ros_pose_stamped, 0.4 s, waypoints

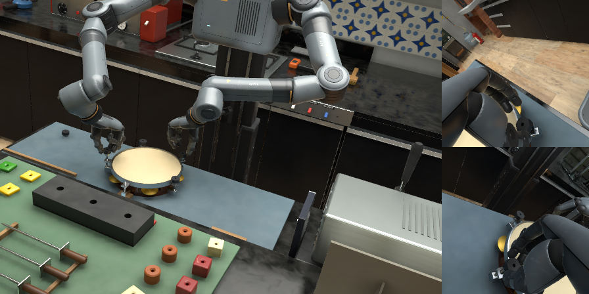R 501 -234 97, -1 0 -100, -87 50 1, 18, tips 17 30 123, 25 64 124, 6 65 125, -14 42 57. L 373 -37 96, 0 1 -100, 44 90 1, 39, tips 17 -19 124, 26 -74 124, 6 -75 124, -13 -40 66. Base. Camera 1590 374 815, -85 -20 -48, -30 94 14
right_pose: {position: {x: 0.5011, y: -0.2344, z: 0.0966}, orientation: {x: 0.500, y: -0.866, z: -0.002, w: 0.005}}
right_gripper: {position: 0.0180}
right_thumb: {thumb_x: 0.0169, thumb_y: 0.0300, thumb_z: 0.1232}
right_index: {index_x: 0.0251, index_y: 0.0644, index_z: 0.1241}
right_middle: {middle_x: 0.0056, middle_y: 0.0645, middle_z: 0.1248}
right_ring: {ring_x: -0.0135, ring_y: 0.0424, ring_z: 0.0567}
left_pose: {position: {x: 0.3727, y: -0.0371, z: 0.0959}, orientation: {x: -0.228, y: -0.974, z: -0.003, w: 0.002}}
left_gripper: {position: 0.0393}
left_thumb: {thumb_x: 0.0167, thumb_y: -0.0189, thumb_z: 0.1235}
left_index: {index_x: 0.0261, index_y: -0.0745, index_z: 0.1243}
left_middle: {middle_x: 0.0056, middle_y: -0.0749, middle_z: 0.1243}
left_ring: {ring_x: -0.0131, ring_y: -0.0402, ring_z: 0.0664}
base: {forward: 0.0000, left: 0.0000, turn_left: 0.000}

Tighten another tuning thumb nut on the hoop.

right_pose: {position: {x: 0.4998, y: -0.2348, z: 0.0924}, orientation: {x: 0.500, y: -0.866, z: -0.001, w: 0.005}}
right_gripper: {position: 0.0033}
right_thumb: {thumb_x: 0.0177, thumb_y: 0.0382, thumb_z: 0.1212}
right_index: {index_x: 0.0251, index_y: 0.0613, index_z: 0.1232}
right_middle: {middle_x: 0.0056, middle_y: 0.0600, middle_z: 0.1228}
right_ring: {ring_x: -0.0133, ring_y: 0.0416, ring_z: 0.0571}
left_pose: {position: {x: 0.3728, y: -0.0367, z: 0.0959}, orientation: {x: -0.228, y: -0.974, z: -0.003, w: 0.002}}
left_gripper: {position: 0.0394}
left_thumb: {thumb_x: 0.0169, thumb_y: -0.0190, thumb_z: 0.1235}
left_index: {index_x: 0.0260, index_y: -0.0745, index_z: 0.1243}
left_middle: {middle_x: 0.0056, middle_y: -0.0741, middle_z: 0.1242}
left_ring: {ring_x: -0.0133, ring_y: -0.0399, ring_z: 0.0663}
base: {forward: 0.0000, left: 0.0000, turn_left: 0.001}
